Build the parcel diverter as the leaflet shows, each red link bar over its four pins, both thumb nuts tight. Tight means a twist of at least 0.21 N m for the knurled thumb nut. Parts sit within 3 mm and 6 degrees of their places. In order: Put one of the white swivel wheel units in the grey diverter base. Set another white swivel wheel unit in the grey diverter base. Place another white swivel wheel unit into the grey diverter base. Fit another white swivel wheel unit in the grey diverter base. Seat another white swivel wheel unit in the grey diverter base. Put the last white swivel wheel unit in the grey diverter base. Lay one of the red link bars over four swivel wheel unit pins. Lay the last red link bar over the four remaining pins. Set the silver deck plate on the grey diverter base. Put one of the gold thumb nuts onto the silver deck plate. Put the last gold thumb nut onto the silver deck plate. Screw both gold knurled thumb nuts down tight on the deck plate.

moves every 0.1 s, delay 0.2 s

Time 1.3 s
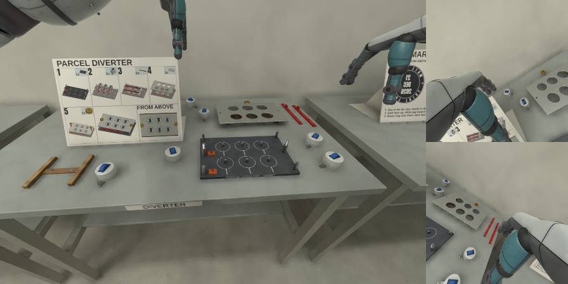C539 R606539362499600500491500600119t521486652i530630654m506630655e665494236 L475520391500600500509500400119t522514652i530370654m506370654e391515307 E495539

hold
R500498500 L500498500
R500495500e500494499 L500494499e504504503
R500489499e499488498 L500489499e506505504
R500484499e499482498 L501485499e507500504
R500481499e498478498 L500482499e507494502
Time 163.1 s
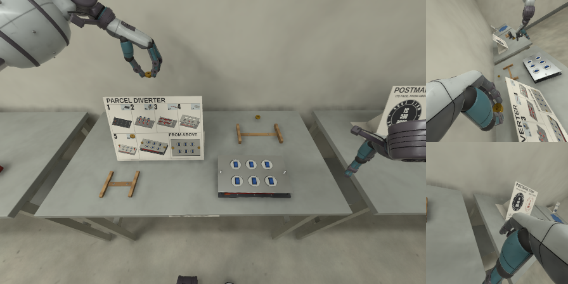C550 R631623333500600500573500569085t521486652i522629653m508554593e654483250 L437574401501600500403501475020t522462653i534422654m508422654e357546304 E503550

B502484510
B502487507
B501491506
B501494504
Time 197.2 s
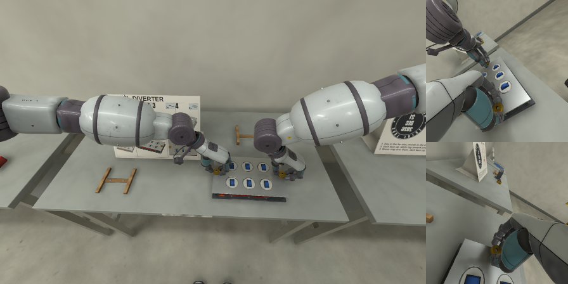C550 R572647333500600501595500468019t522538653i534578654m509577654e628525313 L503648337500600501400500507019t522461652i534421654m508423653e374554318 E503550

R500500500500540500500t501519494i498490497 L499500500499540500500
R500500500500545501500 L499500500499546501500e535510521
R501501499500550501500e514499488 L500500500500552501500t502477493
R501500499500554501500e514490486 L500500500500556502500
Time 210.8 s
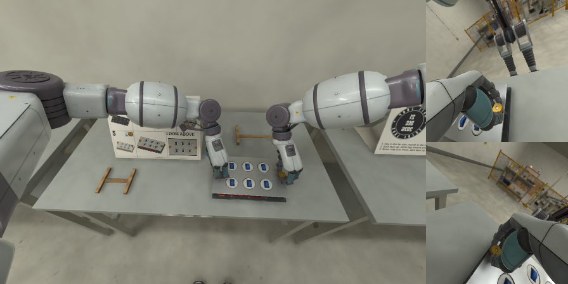C550 R572647333501600500511500401020t521537653i534578654m509577653e634525308 L504648337501600500464500593019t521461652i533421654m508422653e398557332 E503550

R501500499500557501500e528487465 L499500499501557502500
R501500498501557501500 L499500499501557501500
R501500498501557501500t503522493 L499500499501557501500e539485510
R501500498501556501500t503518495i498491497m500493497 L499500499502557501500t503479493i499510497m500509496
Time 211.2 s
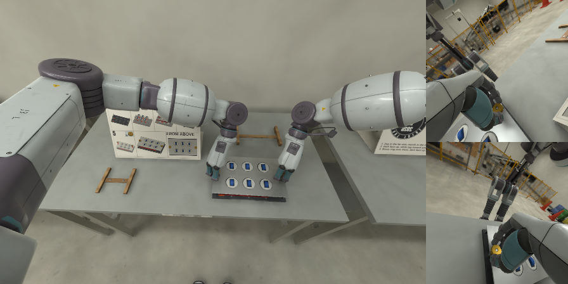C550 R572647334501600499435500424019t521538653i534578655m508577654e643520298 L504648338501600499543500590019t520461652i533421654m508422653e419554340 E503550

R501500498501547502500t501508498i499496499m500497499 L499500500502547501500t501491498i500504499m500504499e524482505
R500499498502534501500t501500500i500501500m500499500 L498500500502534501500t500499500i500499500m500499500
R500500499501511501500t501499500m500500499 L498500501501511501500t499500500m500499500
R499500499501488500500t501499500i500501500m500500499 L498501501501489500500t499500499i499499500m500498500
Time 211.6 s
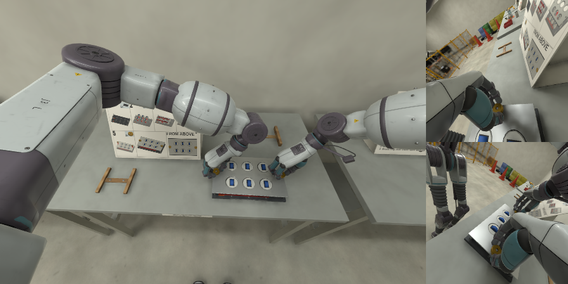C550 R573647334500600499400500491020t520538653i534578655m508578654e654517282 L504648337501600499594500534020t521462653i533422654m508422653e431548344 E503550

R499501500500467500500 L499501501501467500500i500498500m500498500e488512498
R499500501500452500500t500498500i500502500m500502500 L499501502501451500500t500500499i500497500m500497500
R499500501500444500500t500495500i500505500m500505500 L499501502500443500500t501501500i500497500e470517494
R498500501500442500500m501506501 L498501501500442499500m500498500
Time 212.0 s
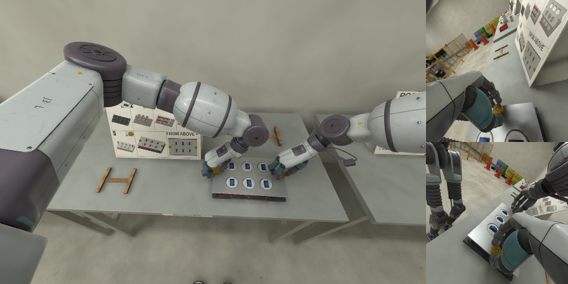C550 R573647333500600500402500482024t521536653i534580655m508579654e654518282 L504648337500600500591500541025t519466653i533420654m508420653e431549343 E503550

R498500501500442499500t500498500e460498548 L499499501500442499500i500501500e456512488
R498500500499442498500m501501500 L498500500500441498500t501502500i501500500e450510484
R498500500500442498500i499500500 L499499500500441498500i501499501m500499501
R498500500500442499500m500499500e457490537 L499500499500441498500i500498501m500498501e442508478
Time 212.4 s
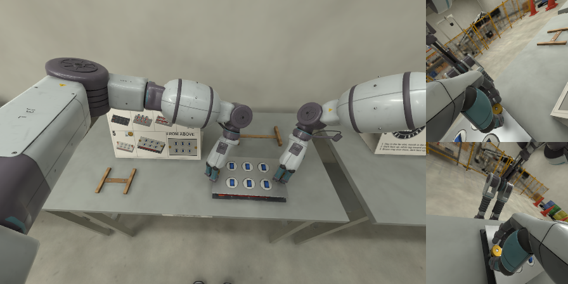C550 R573647333498600501444500417033t521531653i534585655m509585655e642519299 L504648337499600500534500594028t520466653i533418654m508418653e418555340 E503550

R498500500500442498500e461490531 L499500500500441498500
R498499500500442498500e473499521 L499500500500442498500t500501501i500499500m501499500
R499499500500447498500e481500514 L499499500500447498500
R500500499500454499500e492506507 L500498499500453498500
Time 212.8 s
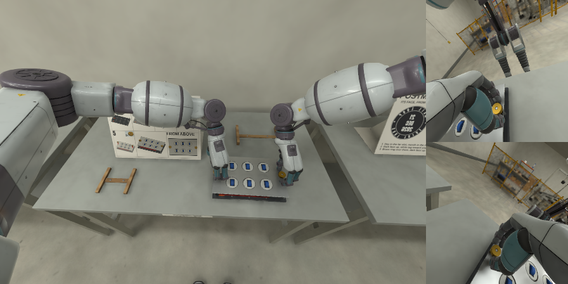C550 R573647333498600500523501403033t521531653i533585655m509585654e627516313 L504648337498600501454499589032t521468653i533416655m508416654e397557332 E503550

R500501499501459499500e495504505 L501499499500457498500t501500500
R500501500501464499500 L501499500501463498500e478479489
R500500501501469499500e498499502 L501499500501468498500
R499500500501472499500e506506497 L500498500500471498500
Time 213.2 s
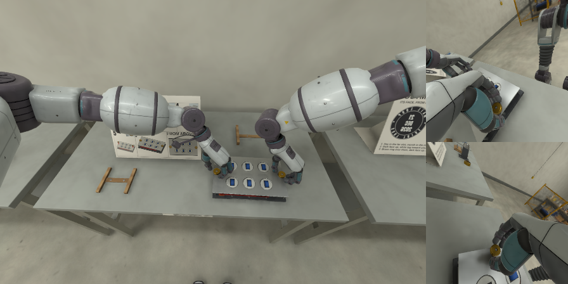C550 R572647333499600499579500439033t521531653i533585655m509585654e623518317 L503649338497600500408498540033t521469653i534415655m509415654e382553324 E503550

R500500499501472500500 L501498498500472498500e483507487
R500499500501471500500 L502498498501472498500e477533479
R500500499501470500500 L500501497501470498500e476553474
R499499500501469500500e506495494 L499499501501469499500
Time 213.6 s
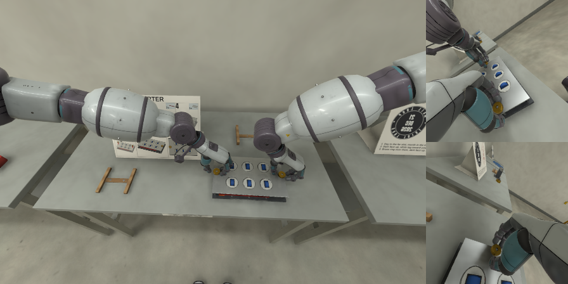C550 R572647334499600499597501477033t521531653i533585655m509585654e623519316 L503648338498600500400498498033t521469653i534415655m509415654e376547321 E503550

R499500499501468500500e515504489 L500499500501467499500
R501500500501465500500e518502486 L502499500501463499500
R502501499501461500500 L503500499501459499500
R502500499501455500500 L502499500502455500500
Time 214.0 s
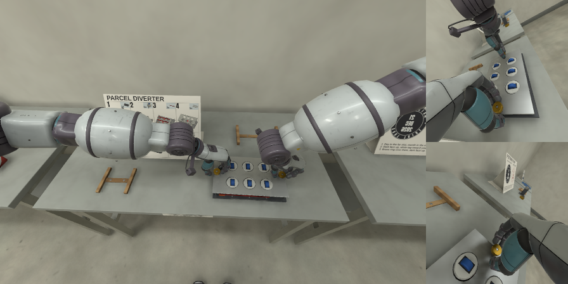C550 R572647333500600499598500521033t521531653i533585655m509585654e627517314 L504648337499600499410499456033t522469653i534415655m509415654e371564313 E503550

R500499499501449500500e523480474 L501499500502449500500
R501500499500451501500t500502501i500496500m500497500e532487465 L501499500502450500500t500496500i500503500m500503500
R502500499500460501500t500504501i500494500m500495500e538499460 L502499499502460500500t500495500i500505500m500504500
R502500499501474501500t500505500i500494500m500495500 L502499499501474501500t500495500i500505500m500504500
